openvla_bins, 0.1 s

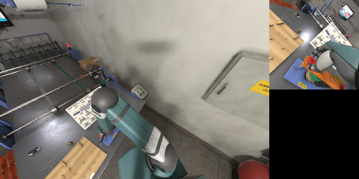R -284 386 777, 0 72 69, -88 -34 35, 21, tips 15 27 124, 24 64 125, 6 63 125. Base. Camera 993, 0 -72 -69

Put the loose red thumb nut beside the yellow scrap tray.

128 128 128 128 128 128 17 129 129 127 128 128 128 128 128 128 128 128 128
